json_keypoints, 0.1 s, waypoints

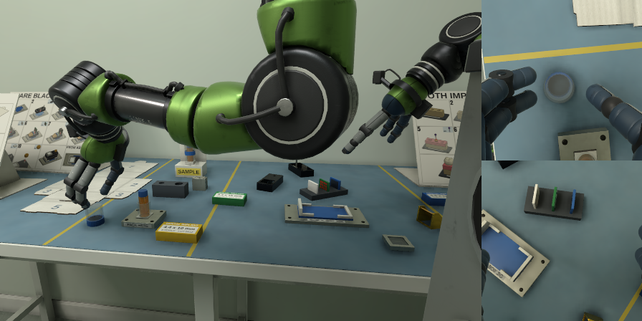R 405 5 164, 50 30 -81, 63 -77 10, 126, tips 0 -75 146, 12 74 147, -12 74 147. L 283 587 67, 9 39 -92, 97 -22 0, 43, tips 0 30 145, 12 -30 147, -12 -29 147. Camera -231 228 279, 96 10 -25, 10 -100 0
{"right": {"points": [345.7, -31.5, 262.1, 359.2, 61.1, 157.4, 451.3, -51.4, 171.6], "thumb": [0.0, -74.8, 145.6], "index": [11.5, 73.6, 146.7], "middle": [-11.5, 73.6, 146.7]}, "left": {"points": [272.9, 539.6, 176.6, 313.9, 579.8, 66.6, 252.4, 593.9, 66.9], "thumb": [0.0, 30.5, 145.3], "index": [11.5, -30.2, 146.7], "middle": [-11.5, -29.3, 146.9]}}

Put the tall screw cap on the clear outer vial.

{"right": {"points": [345.5, -31.6, 262.1, 359.0, 60.9, 157.4, 451.1, -51.6, 171.7]}, "left": {"points": [273.0, 539.7, 161.7, 311.1, 580.4, 51.6, 255.2, 593.2, 51.9], "thumb": [0.0, 25.5, 144.3], "index": [11.5, -26.2, 145.7], "middle": [-11.5, -25.3, 145.9]}}
